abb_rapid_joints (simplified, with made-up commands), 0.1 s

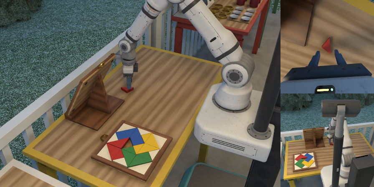R joints 3 39 109 0 33 -25, 568 -23 48, -1 0 -100, 38 -93 0, 49. Torso joints 505. Base. Camera -35 1140 960, 34 -73 -60, -91 -42 -1
MoveAbsJ [2.6,38.6,108.9,0.1,32.9,-25.0], v10, fine, tool0;
g_MoveTo 49.1;
Set_torso [505.0];
Set_base [0.0,0.0,0.0];

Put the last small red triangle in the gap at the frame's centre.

MoveAbsJ [2.6,39.2,109.2,0.0,31.8,-24.8], v50, fine, tool0;
